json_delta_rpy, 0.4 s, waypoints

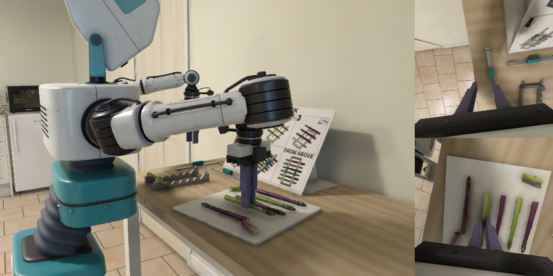R 404 -218 37, 0 0 -100, 97 23 0, 11. L 523 340 111, 0 0 -100, 7 -100 -1, 39. Base. Camera -143 -948 376, 49 85 -18, 87 -50 0

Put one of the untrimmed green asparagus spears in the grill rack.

{"right": {"position": {"x": -0.8, "y": 1.0, "z": 31.8}, "rotation": {"roll": -0.1, "pitch": 0.0, "yaw": 0.0}, "grip": 0.06}}
